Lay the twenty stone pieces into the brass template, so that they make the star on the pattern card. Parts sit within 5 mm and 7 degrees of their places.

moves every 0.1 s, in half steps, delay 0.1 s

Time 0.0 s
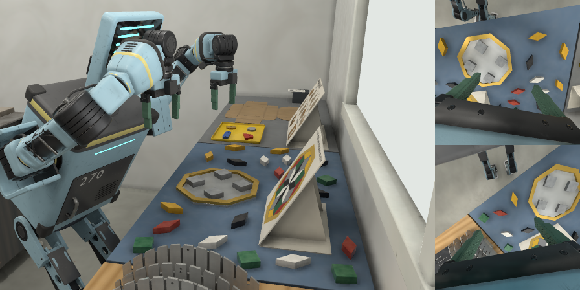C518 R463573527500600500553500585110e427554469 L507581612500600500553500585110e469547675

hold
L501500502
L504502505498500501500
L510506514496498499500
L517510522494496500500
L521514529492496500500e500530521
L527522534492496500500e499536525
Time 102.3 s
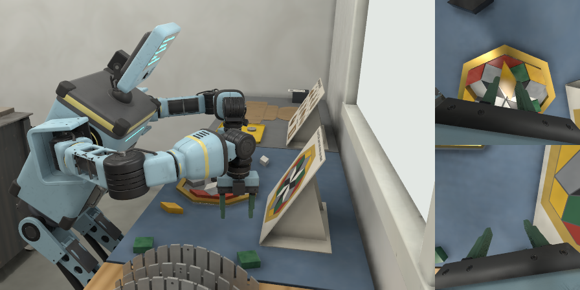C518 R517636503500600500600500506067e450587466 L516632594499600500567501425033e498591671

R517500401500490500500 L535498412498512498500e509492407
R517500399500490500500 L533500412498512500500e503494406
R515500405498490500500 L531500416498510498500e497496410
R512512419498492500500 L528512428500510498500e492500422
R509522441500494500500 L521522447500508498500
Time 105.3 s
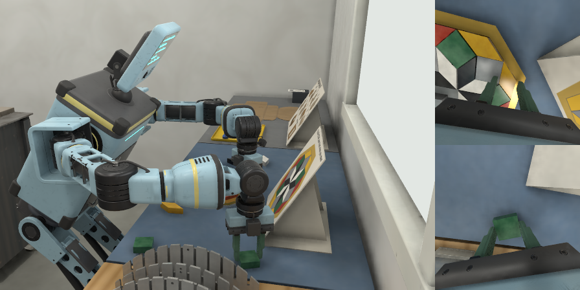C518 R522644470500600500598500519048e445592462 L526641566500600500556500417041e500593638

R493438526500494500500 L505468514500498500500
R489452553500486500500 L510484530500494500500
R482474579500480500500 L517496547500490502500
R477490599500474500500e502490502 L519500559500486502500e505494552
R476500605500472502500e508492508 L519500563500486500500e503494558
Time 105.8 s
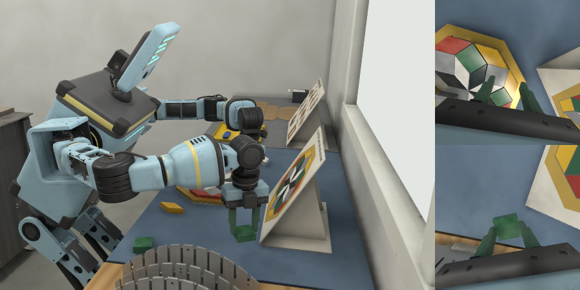C518 R519632483500600499595500531048e445587462 L529635574500600500561500421052e500591643

R476500605500472502500e517496513 L519498563500486500500
R474500608502472500500e519498515 L521500563500486500500
R474502606502472500500e523496519 L519500563500486500500
R474500604500472500500 L519500563500486500500
R476500605500474502500 L521500563500488500500
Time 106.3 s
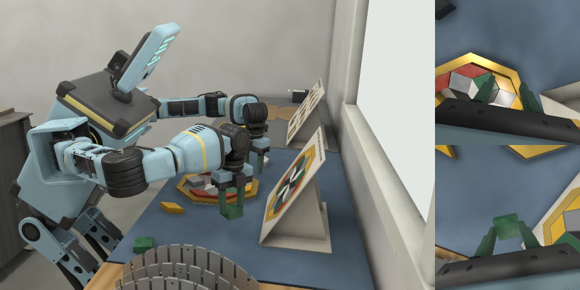C518 R512633512500600499584500555048e449586466 L535635591500600500571500429052e500591658

R476500605502474502500 L522500565500488500500
R474500608502472500500 L520500565500486500500
R474500608500472500500e541492548 L517502563500486500500
R476500607500472500500e541490558 L519502563502486500500
R478498605500472500500e541492562 L519502563502486500500
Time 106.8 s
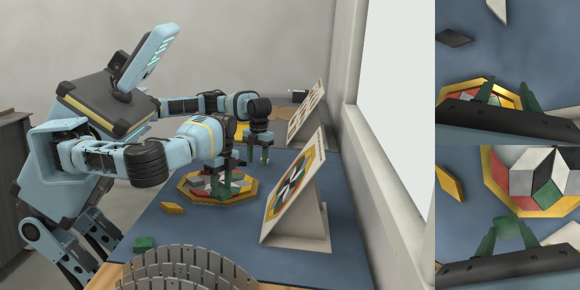C518 R505633542500600499566501575048e459585477 L540636609500600499579500439052e498592672

R476500605500472500500e542496566 L519500563500486500500
R476500605502472500500e538496574 L519500563500486500500
R476496605502472500500e534494574 L519500563500486500500
R474496604500472500500e532496580 L519500563500486500500
R472498604500472500500e529498587 L519502563500486500500
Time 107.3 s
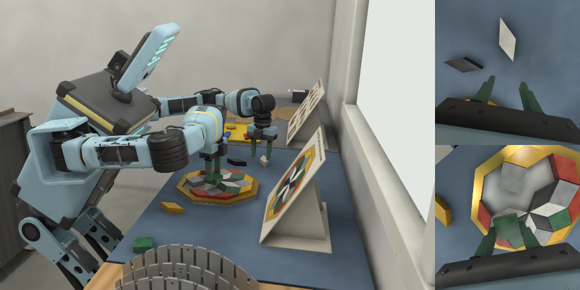C518 R498632571500600500544500590048e470583496 L545636626500600500587500450052e495592682

R474500606500472500500e523496587 L519502563500486500500
R476502603500474500500e517494589 L519502561500486500500
R481510585502478500500 L517510549500490500500
R485520563502484500500 L512520535500492500500
R492514532500492500500 L507514518
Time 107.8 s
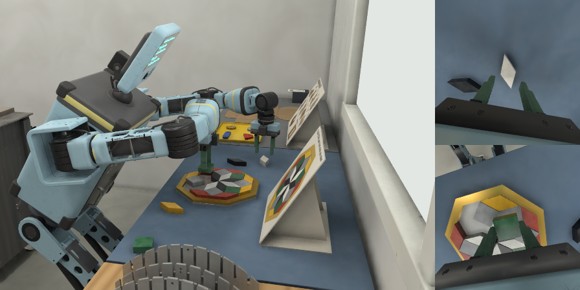C518 R491634597500600500522500598048e476582520 L550638642500600499592500461052e492593690

R497506510 L502504506
hold
hold
hold
hold
R500502498502498500500 L498512500
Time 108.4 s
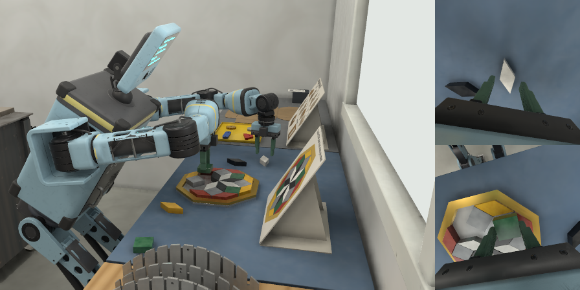C518 R491636600500600499520501598048e477583524 L551639643500600499592500462052e491594691

R502508496 L498522500e500502502
R504518494500498500500 L500526500
R502524494 L500522500
R500522500 L500516502
R498516506 L500508502502500500473
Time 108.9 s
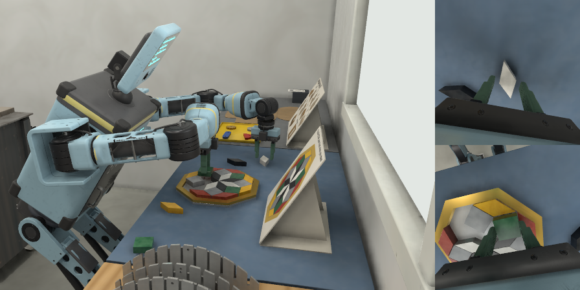C518 R491639599500600500518500598048e477586523 L551644643500600499592500462052e491595692

hold
R500502502
R500502502500500500514 L500498500500500500466
R500500502500500500508
hold
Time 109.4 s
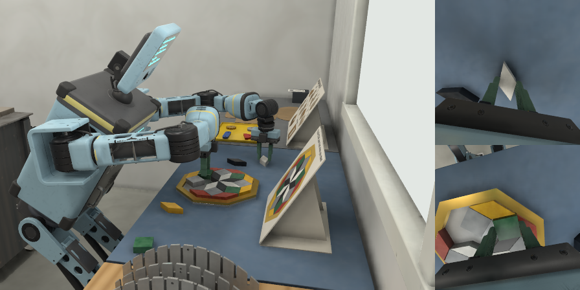C518 R491642599500600500518500598054e477587524 L551645644500600500592500462033e491596692

R500500500
R500498500 L500494498
R500480500 L500470498
R498464496500502500496 L498444496
R491470480500506500500 L483440483500492500500
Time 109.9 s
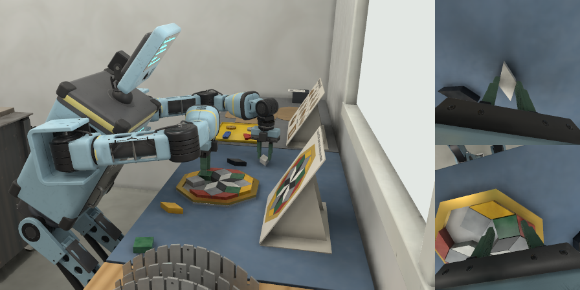C518 R491640600500600500518500598056e477586524 L551642644500600500592500462033e491595691

R484488461500512500500 L464452466500482500500
R479496439500520500500 L445474447500474500500
R472498425500526500500 L432492436500468500500e502492496
R468500422500526500500 L426500430500464502500e504494492
R468500422500526502500 L424500426498462502500e507496486
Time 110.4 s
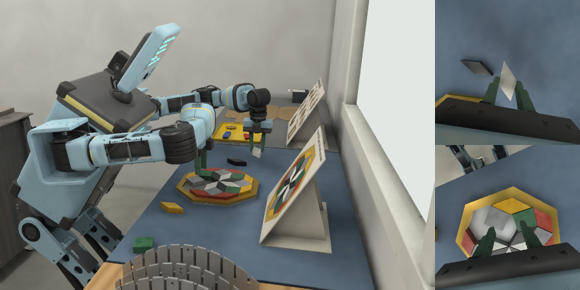C518 R486636587500600500532500595052e475583511 L540632633501600501598499480033e491591691

R470502422500526502500 L426502428498464502500e509500481
R472500419500528500500 L428500430500464500500e513496473
R470500420498528500500 L426500430500464502500e514498469
R468500420498526502500 L426500428500464502500e516498463
R470498422500526502500 L428498428500464500500e517494453
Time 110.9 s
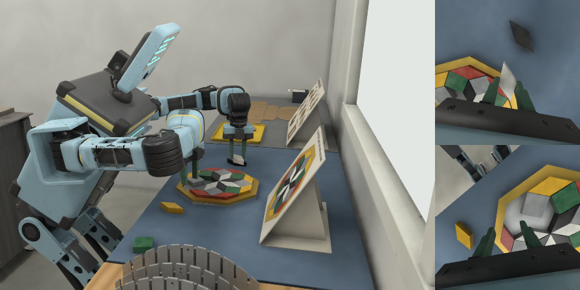C518 R478636565501600500555500583052e467583489 L519632613500600500599500515033e494590685

R470500420500528502500 L426500428500462500500e517488447
R468502422500526500500 L426500428498464502500
R470502424498526500500 L430500432498466502500
R474510435498522500500 L441510443500470500500
R481520453500516502500e456510458 L456520458500476500500
